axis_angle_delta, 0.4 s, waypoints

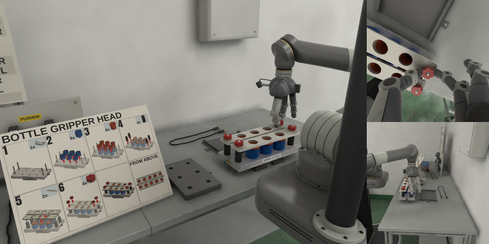R 406 -233 129, 0 0 -100, 37 -93 0, 24, tips 0 -25 175, 30 94 176, 0 23 178, -30 99 175. Base. Camera -268 625 524, 80 -48 -36, -53 -85 -4

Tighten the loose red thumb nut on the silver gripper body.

position: 0.0 0.0 0.1; rotation: 0.01 0.00 -1.00 42.9; gripper: 0.9; thumb: 0.0 2.0 -0.8; index: 0.0 0.0 0.1; middle: 0.0 -3.0 -1.3; ring: 0.0 0.0 0.0
base: 0.0 0.0 0.0
